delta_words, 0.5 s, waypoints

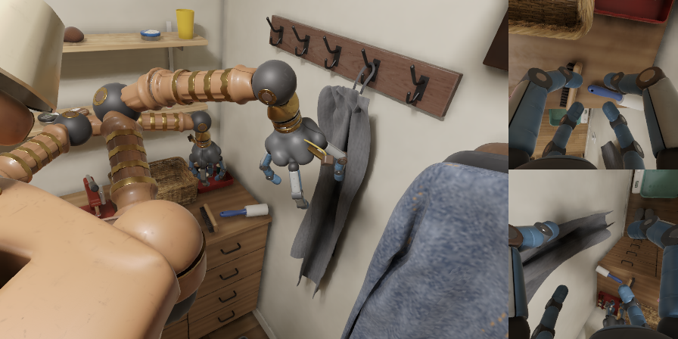R 166 440 652, 40 88 25, -91 34 26, 131, tips 0 -76 179, 75 0 179, 0 75 179, -76 0 178. L -127 806 1143, 10 98 16, 9 -17 98, 50, tips 0 35 179, 35 0 179, 0 -35 179, -35 0 179. Camera 1002, 5 55 83, 100 -9 0

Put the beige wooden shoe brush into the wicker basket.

R right 0 open 1t500500500i500500500m500501500r500500500 L right 1 down 61 near 45 tipnear 2 cw 8 open 40t500522500i522500500m500478500r478500500
